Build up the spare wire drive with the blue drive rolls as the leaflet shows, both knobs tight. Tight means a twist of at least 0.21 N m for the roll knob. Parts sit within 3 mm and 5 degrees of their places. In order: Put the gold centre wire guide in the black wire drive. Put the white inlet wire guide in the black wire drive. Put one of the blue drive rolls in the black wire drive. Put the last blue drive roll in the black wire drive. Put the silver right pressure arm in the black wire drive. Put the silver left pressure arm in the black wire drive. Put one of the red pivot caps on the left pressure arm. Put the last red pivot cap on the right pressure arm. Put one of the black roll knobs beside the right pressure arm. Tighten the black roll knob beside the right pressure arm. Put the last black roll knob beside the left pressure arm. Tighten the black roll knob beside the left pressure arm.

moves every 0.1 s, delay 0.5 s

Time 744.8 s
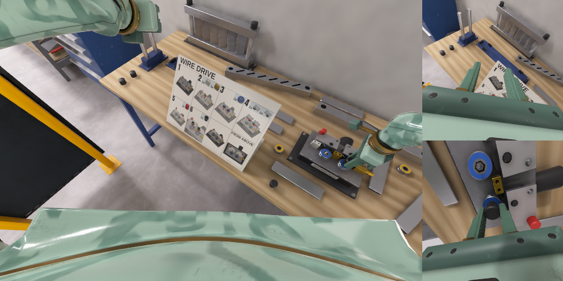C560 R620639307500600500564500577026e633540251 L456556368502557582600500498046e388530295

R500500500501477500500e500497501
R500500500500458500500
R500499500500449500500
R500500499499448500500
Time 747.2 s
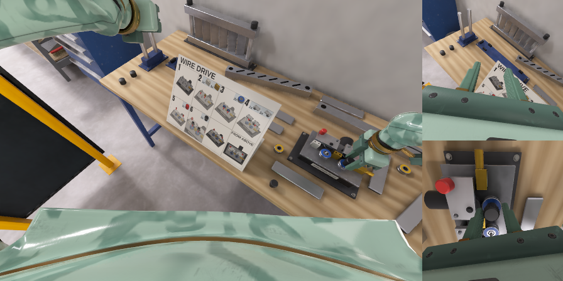C560 R619639307500600499480499402035e633541251 L456556368502557582600500498046e388530295

R500499500500447500500
R500500500500447500500
R500500499500447500500e500498501
R500500500500452500500
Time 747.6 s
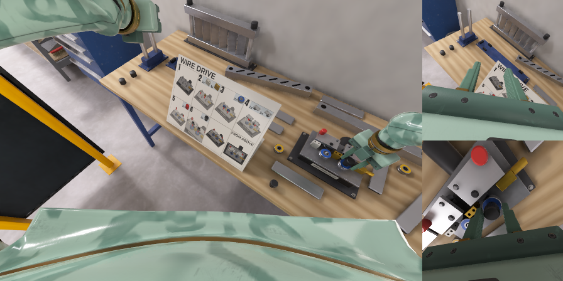C560 R619639307500600499556500417035e633541251 L456556368502557582600500498046e388530295

R499499500500470500500
hold
hold
R501500500500500500495
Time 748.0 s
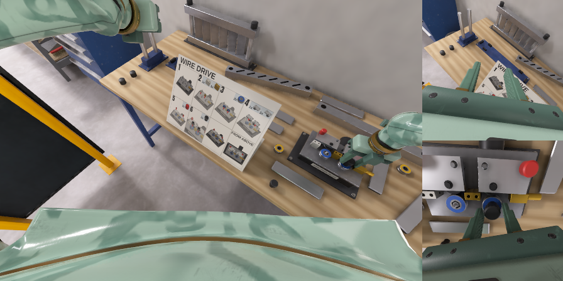C560 R620639307500600500599499484035e633541251 L456556368502557582600500498046e388530295

hold
R500500500500500500495
hold
R499499499500500500495
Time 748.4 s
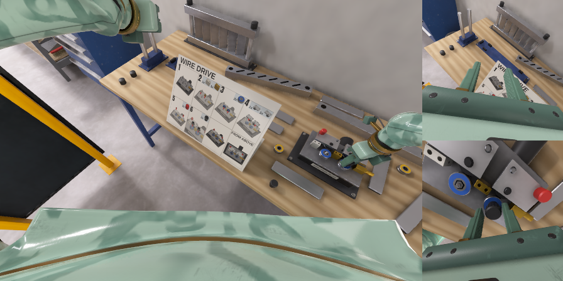C560 R619639307501600500598499520035e633541251 L456556368502557582600500498046e388530295

hold
R499499499500504500495
R499499499500523500500
R499500499500543500500
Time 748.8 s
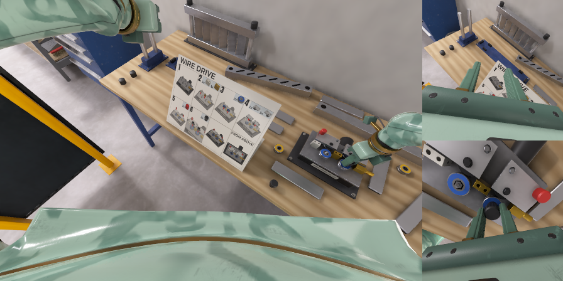C560 R620639307501600500598499520027e633541251 L456556368502557582600500498046e388530295

R499499499501553500500
R499499499501555500500
R500499499500554500500
R500499499500554500500
R500499499500554500500e500497502
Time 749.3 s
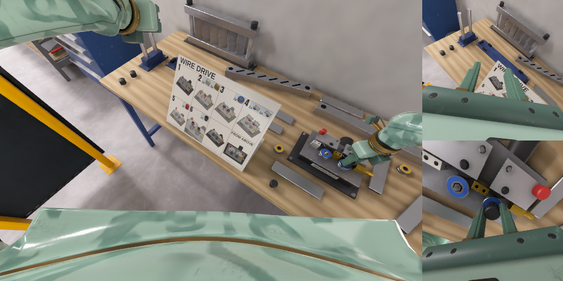C560 R619639307501600500600499497027e633541251 L456556368502557582600500498046e388530295

R500499499500554500500
R500499499501554500500
R500499498501554500500
R500499498500554500500
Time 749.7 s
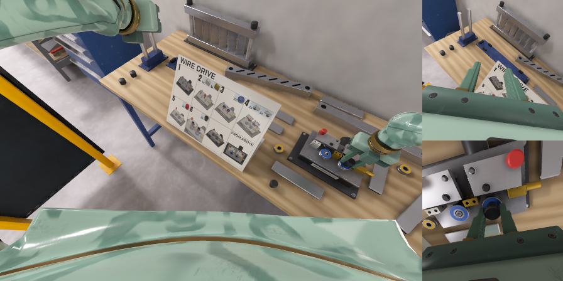C560 R619639307500600500566499425027e633541251 L456556368502557582600500498046e388530295

R500499498500554500500
R500499497500554500500
R500499497500554500500e500497501
R500499497500554500500
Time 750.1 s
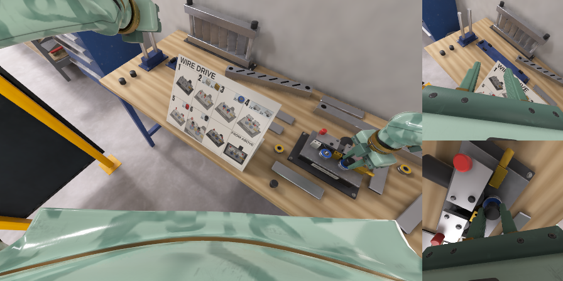C560 R619639308500600500489500401027e633541251 L456556368502557582600500498046e388530295

R500499497500554500500
R500499497500554500500
R499499497500554500500
R499499497500554500500
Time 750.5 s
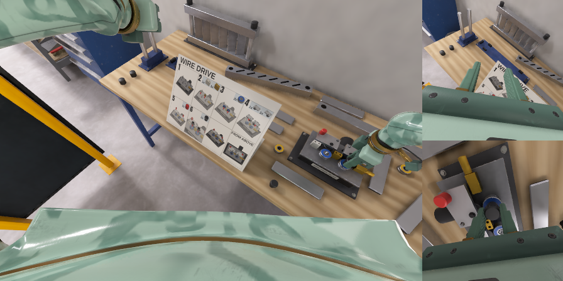C560 R619639308500600500420500440027e633540251 L456556368502557582600500498046e388530295

R499499497500554500500
R499499497500555500500e500498501
R498499497500554500500
R498499497500554500500
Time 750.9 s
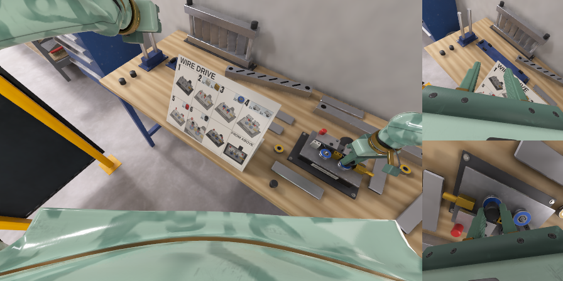C560 R619639308500600500402500518027e633540251 L456556368502557582600500498046e388530295

R499499498500550500500
R499499498500532500500
R500499498500512500500
hold
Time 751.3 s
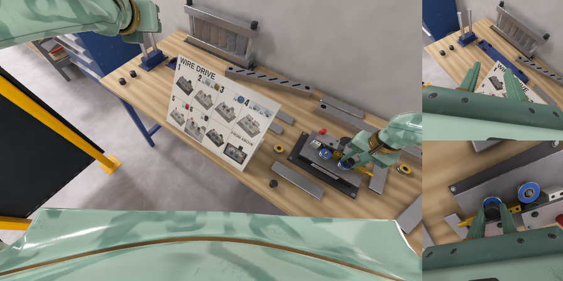C560 R620639308500600500447500585027e633540252 L456556368502557582600500498046e388530295

hold
R501499498500501500514
hold
hold
